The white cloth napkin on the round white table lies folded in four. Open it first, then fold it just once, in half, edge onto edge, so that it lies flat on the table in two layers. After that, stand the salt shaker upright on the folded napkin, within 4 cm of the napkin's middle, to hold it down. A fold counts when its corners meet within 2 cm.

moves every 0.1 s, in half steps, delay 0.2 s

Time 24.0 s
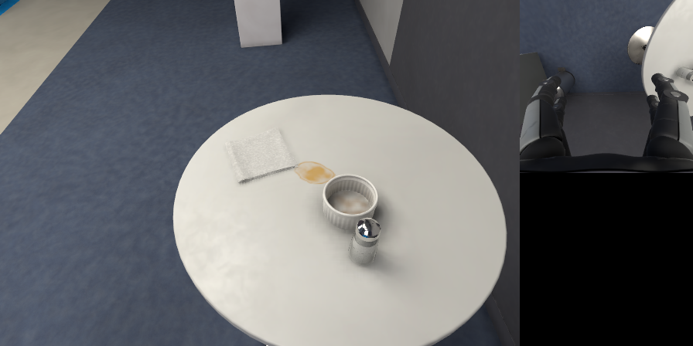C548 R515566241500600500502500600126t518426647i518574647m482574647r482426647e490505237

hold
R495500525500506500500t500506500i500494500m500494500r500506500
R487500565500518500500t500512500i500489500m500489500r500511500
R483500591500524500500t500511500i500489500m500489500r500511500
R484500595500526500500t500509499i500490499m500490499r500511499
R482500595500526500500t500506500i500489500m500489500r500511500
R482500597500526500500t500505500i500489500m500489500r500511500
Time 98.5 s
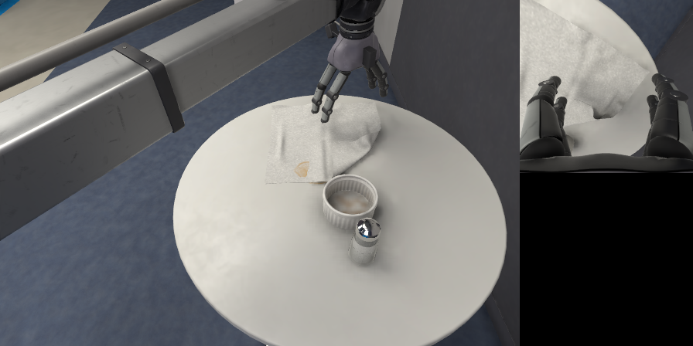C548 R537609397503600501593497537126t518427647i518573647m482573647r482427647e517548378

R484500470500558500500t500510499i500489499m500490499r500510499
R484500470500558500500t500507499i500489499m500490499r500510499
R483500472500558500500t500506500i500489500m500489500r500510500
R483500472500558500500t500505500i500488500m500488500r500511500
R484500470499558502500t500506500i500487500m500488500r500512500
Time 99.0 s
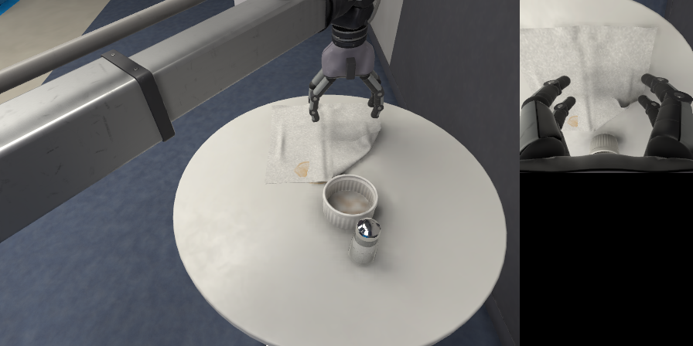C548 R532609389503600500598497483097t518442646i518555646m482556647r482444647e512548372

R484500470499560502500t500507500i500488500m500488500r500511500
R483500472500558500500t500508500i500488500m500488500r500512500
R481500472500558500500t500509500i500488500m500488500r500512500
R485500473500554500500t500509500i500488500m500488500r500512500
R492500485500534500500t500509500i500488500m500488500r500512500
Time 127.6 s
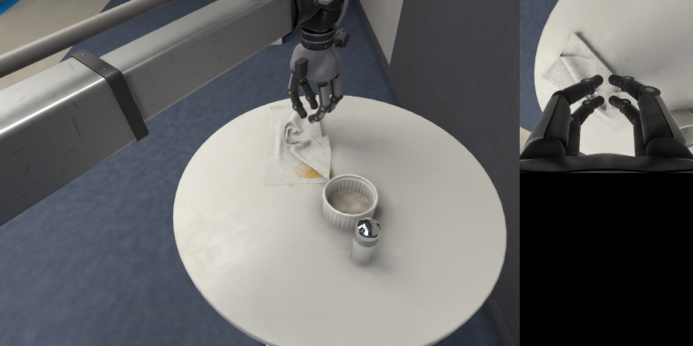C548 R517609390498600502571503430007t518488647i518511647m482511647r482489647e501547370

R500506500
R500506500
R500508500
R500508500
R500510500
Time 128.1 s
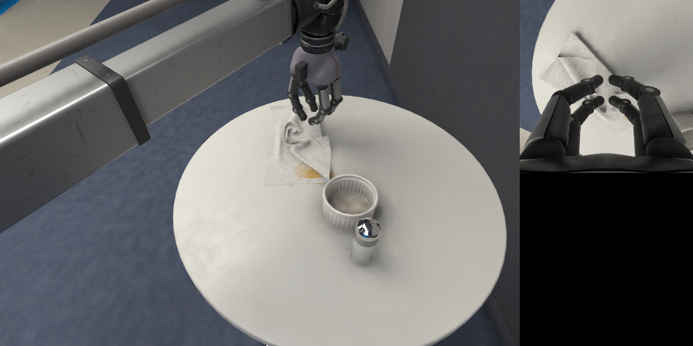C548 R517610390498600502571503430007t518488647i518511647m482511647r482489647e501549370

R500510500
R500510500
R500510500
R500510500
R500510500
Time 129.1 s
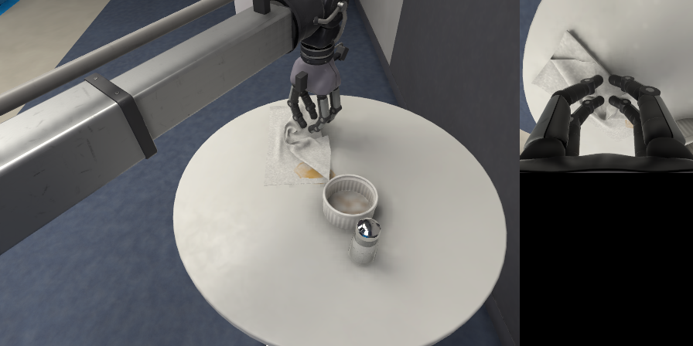C548 R517616390498600502571503430007t518488647i518511647m482511647r482489647e501554370

R500510500
R500510500
R500510500
R500510500
R500508500
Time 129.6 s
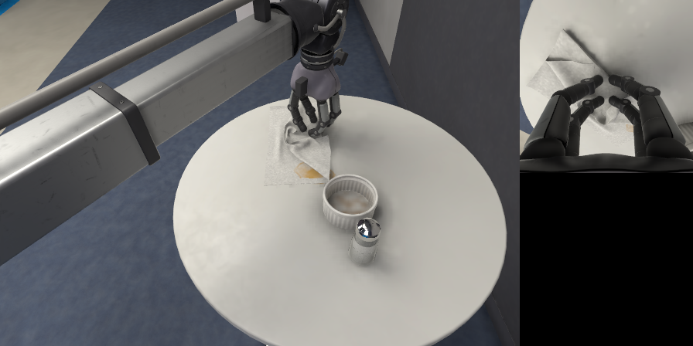C548 R517618390498600502571503430007t518488647i518511647m482511647r482489647e501557370

R500508500
R500500500m500502501e500498500
hold
hold
Rm500503501
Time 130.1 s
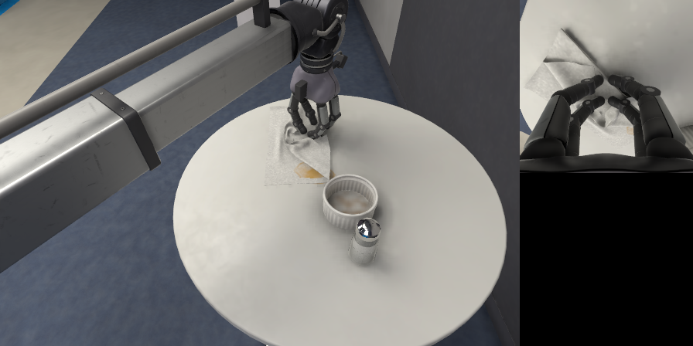C548 R517619390498600502571503430006t518489646i518511646m482510646r482490646e501558370

Rr500499500
Rm500503501
hold
hold
Rm500503502
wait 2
R496502507t500495500i500506500m500509501r500495500
R490502512t500489500i500511500m500516501r500489500
R487502515t500485500i500518499m500523500r500484500
R487502515t500482500i500523499m500529499r500482500
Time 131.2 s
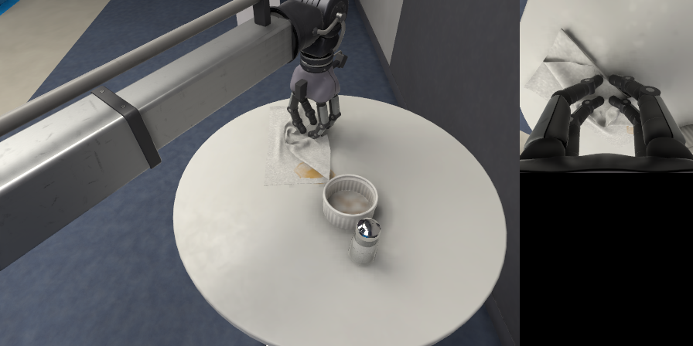C548 R516619390498600502572503430011t518486647i518513647m482513646r482487646e500558372

R487502515t500481500i500528498m500533498r500481500
R488500513t500481500i500531498m500536497r500477500
R488500513t500482500i500532496m500535495r500478500
R486500513t500483500i500531495m500533494r500476499
R485500514t500483500i500516499m500518498r500473498
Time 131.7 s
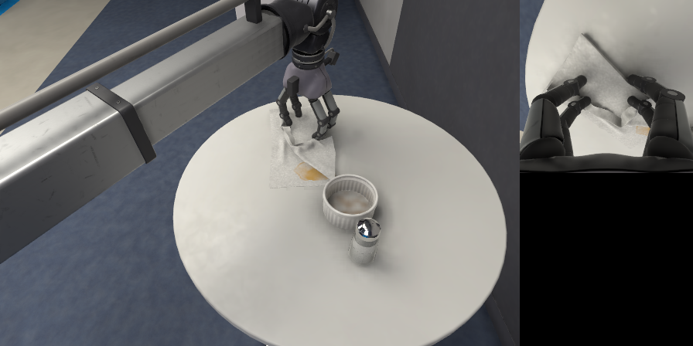C548 R513619394498600502571502430073t518459647i518548645m482552644r482461647e497558375

R486500513t500483500i500507503m500503504r500476498
R488500513t500481500i500504505m500499506r500484500
R488500513t500489501i500504504r500492501
R488500513t500495500
R486500513t500497500i500500501
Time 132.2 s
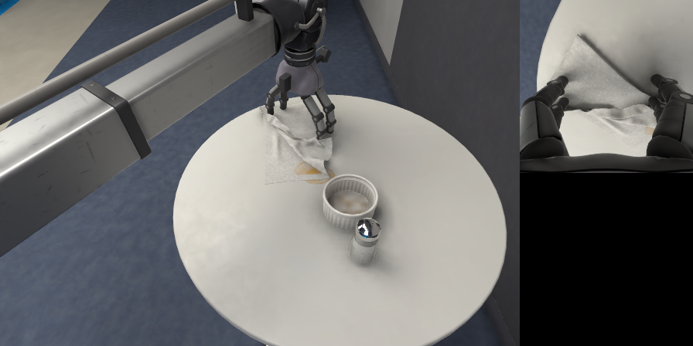C548 R509619397498600502571503430126t518430647i518573646m482575645r482426645e494558378

R486500513t500498499i500498501m500498502
R488500511t500498499r500501500
R493500508i500497500m500497502
Rm500495502
Ri500498500
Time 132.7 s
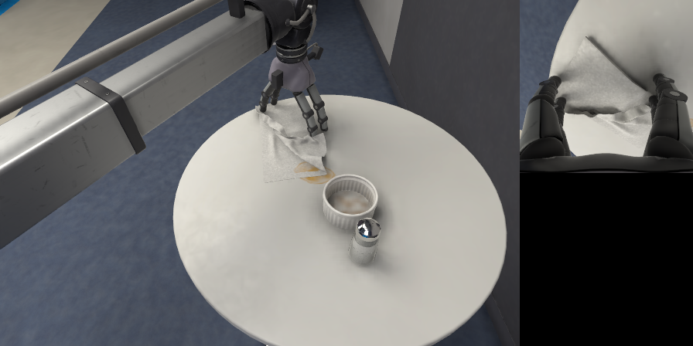C548 R506619400498600502572502430126t518426647i518575647m482577646r482426647e491558380

Rm500494502
Ri500500501
R500490500i500501500e501490496
R500474500m500495502e501472496
R501458498m500498501e501460496
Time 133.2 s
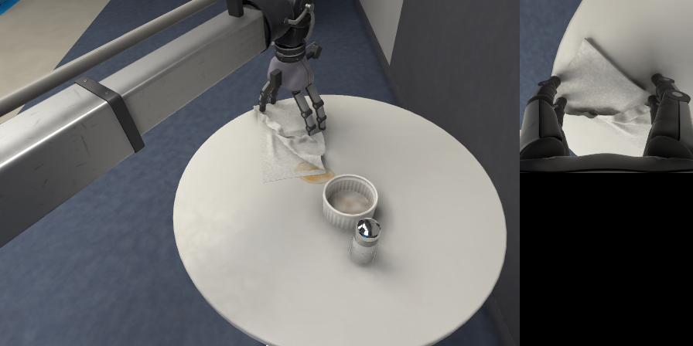C548 R506619401498600501572502430126t518426646i518573647m482575646r482426646e491557381

R501454498m500502499e501456498
R500462500e500462500
R500480500e500480500
hold
hold
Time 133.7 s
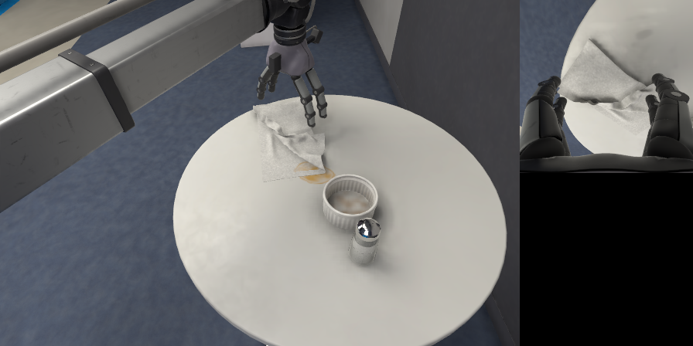C548 R506609401498600502572503430126t518426646i518574646m482573647r482426646e491548380

R501500496500474500500t500504500i500496500m500497500r500504500
R502500492500448500500t500510500i500491500m500491500r500509500
R502500492500438500500t500512500i500488500m500488500r500512500
R502500492500438500500t500510500i500489500m500489500r500511500
R503500490500436500500t500507500i500489500m500489500r500511500
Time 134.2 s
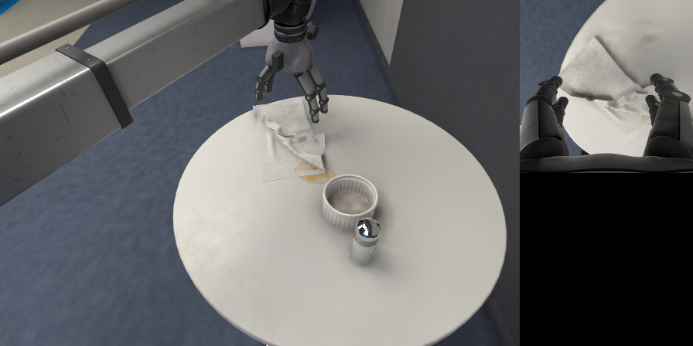C548 R506609400497600501586503450118t518433647i518567647m482567647r482433647e492548380

R501500490500436500500t500506500i500489500m500489500r500511500
R501500490500438500500t500505500i500488500m500489500r500512500
R503500490500438500500t500506500i500489500m500489500r500512500
R503500490500436500500t500507500i500488500m500489500r500512500
R500500492500438500500t500508500i500488500m500489500r500512500
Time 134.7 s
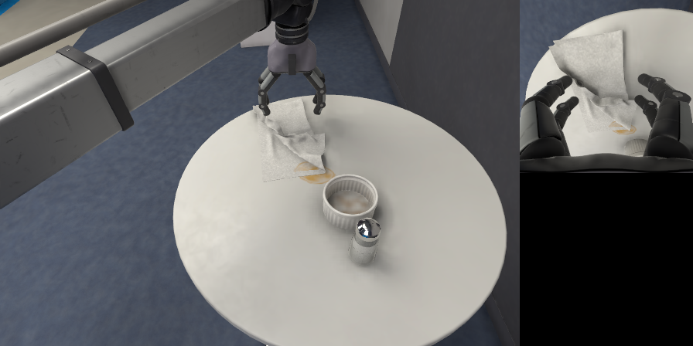C548 R507609397497600500600503506089t518445647i518550647m482550647r482450647e492548378

R500500492500438500500t500508500i500488500m500489500r500512500
R502500492500436500500t500509500i500488500m500488500r500512500
R502500492500438500500t500509500i500488500m500488500r500512500
R500500492500440500500t500509500i500488500m500487500r500512500
R501500490500436500500t500512500i500488500m500487500r500512500
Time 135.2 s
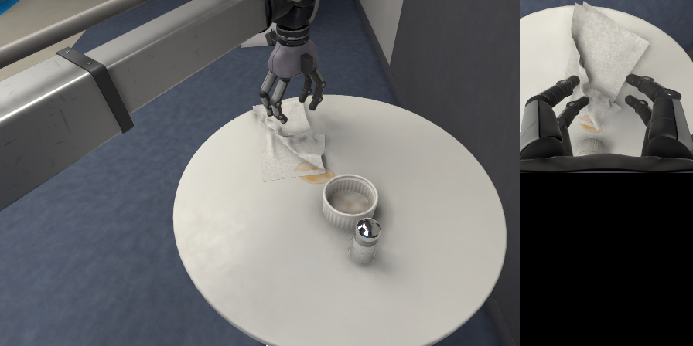C548 R507609395498600498579503561060t518457647i518533647m482534647r482467647e492548377

R502500492500442500500t500512500i500487500m500487500r500512500
R501500496500464500500t500512500i500487500m500487500r500513500
Rt500513500i500494500m500494500r500506500
R500500500500498500500t500513500i500494500m500494500r500506500
Rt500512500
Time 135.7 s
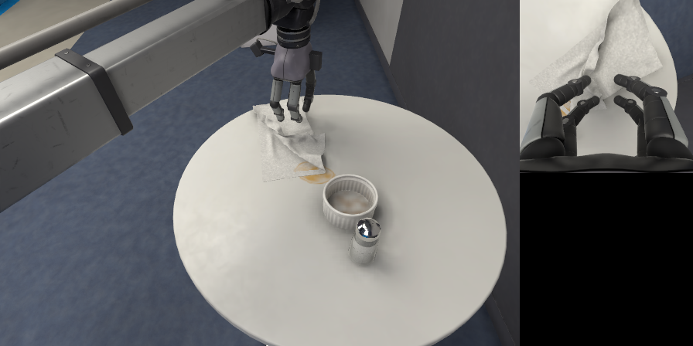C548 R507609393499600498544503590025t518474647i518515647m482516647r482485647e492548375

Rt500503498i500492497m500491497r500508497
Rt500502500i500499500m500498500r500501500
Rt500502500
Rm500503501
R500502500i500501500r500499500
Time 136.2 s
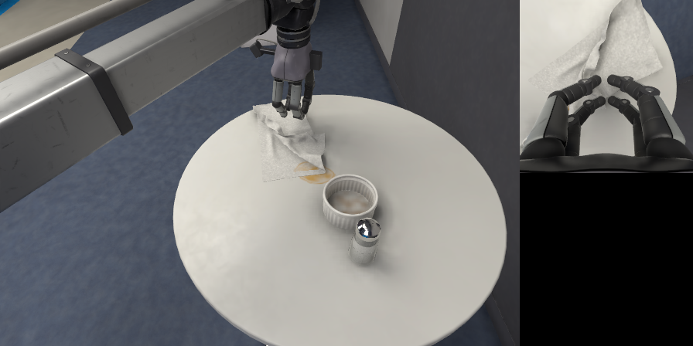C548 R507609393499600498544503590008t518486646i518509646m482509646r482491646e492548375

R500504500t500501500
R500504500
R500504500
R500506500
R500508500
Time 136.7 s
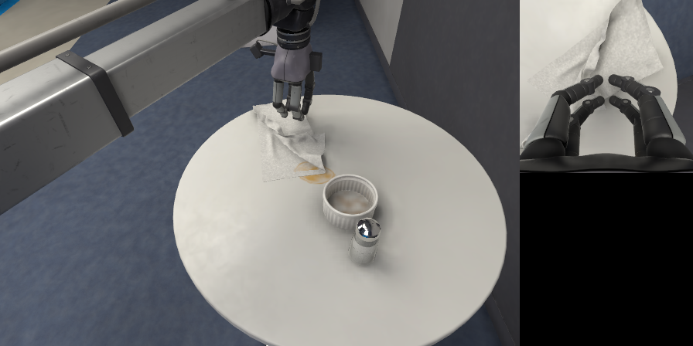C548 R507610393499600498544503590006t518488647i518511646m482511647r482489646e492549375

R500508500
R500508500
R500508500
R500508500
R500510500
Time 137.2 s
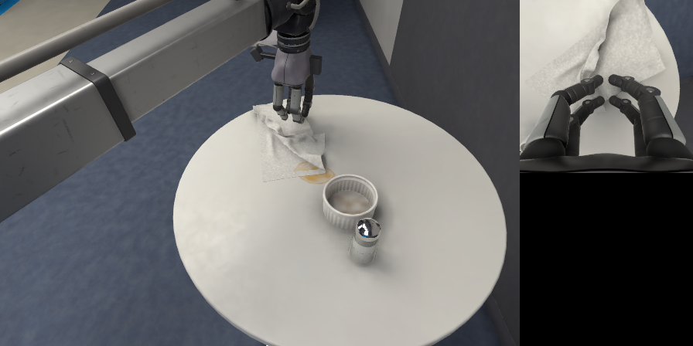C548 R507612393499600498544503590006t518489647i518511646m482512647r482489646e492551375

R500510500
R500510500
R500510500
R500510500
R500510500
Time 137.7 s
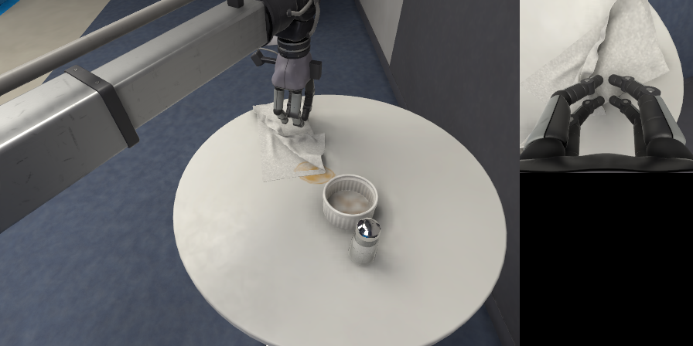C548 R507615393499600498544503590006t518489647i518511646m482512647r482489646e492553375

R500510500
R500512500
R500512500
R500510500
R500508500
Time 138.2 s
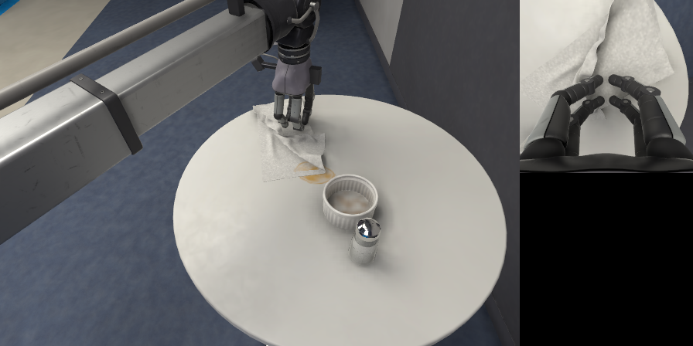C548 R507618393499600498544503590006t518489647i518511646m482512647r482489646e492556375

R500508500
R500508500
R500508500
R502500501i500501501e500498500
Rr500499501
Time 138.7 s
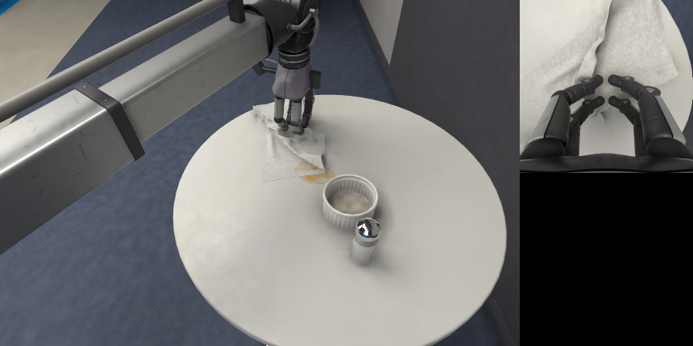C548 R507619393499600498544502590005t518489646i518510646m482510646r482490646e492558375

hold
Ri500503502m500503502r500499501
Ri500503501
hold
Rm500503501r500499500
R499502502i500503501
Rm500504501r500498500
Ri500503501
hold
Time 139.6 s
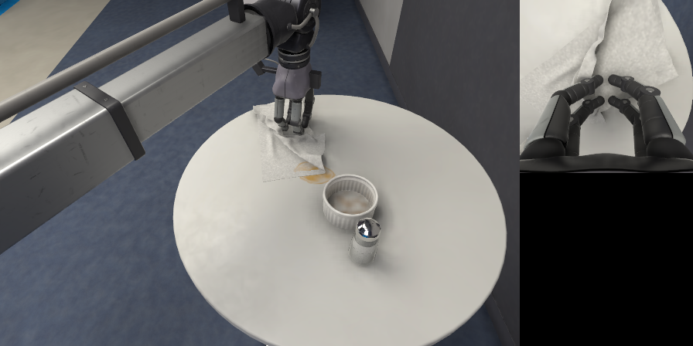C548 R507619393499600498544503590006t518489647i518511646m482511646r482488646e492558375

hold
R498502493t500495500i500509501m500510501r500494500
R493502488t500489500i500517501m500517501r500487500
R492502483t500483500i500524500m500524500r500479500
R492502483t500482500i500529499m500529499r500481500
R492502485t500482500i500533498m500533498r500481500
R492502485t500483500i500534497m500534497r500482500
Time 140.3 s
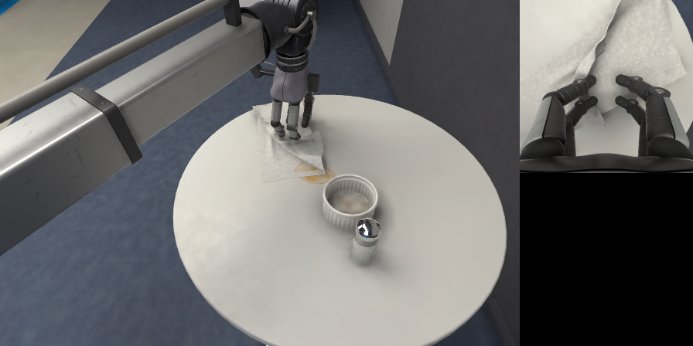C548 R506619389499600498544502590040t518473647i518529646m482529646r482471646e490558372

R492502485t500480500i500533495m500533495r500483500
R492500485t500476499i500531494m500530494r500478500
R492500483t500481499i500514499m500525495r500472498
R492500483t500484500i500502504m500505503r500469496
R492500483t500485500i500500506m500499506r500477497
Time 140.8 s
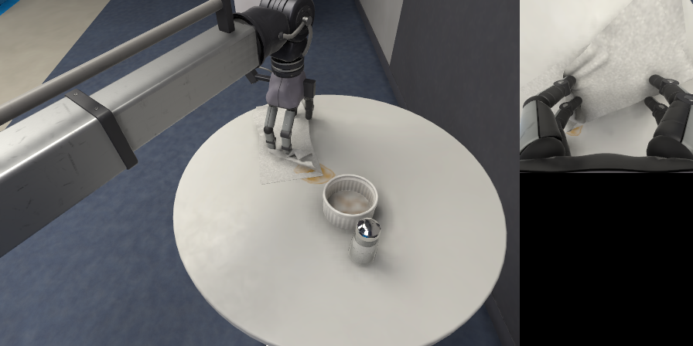C548 R504619385499600498544503590116t518441646i518574641m482576640r482443647e488558368

R492500483t500490500r500491500
R492500483t500495500r500501502
R492500483t500498500m500498502
R492500483r500503502
R492500485i500497502
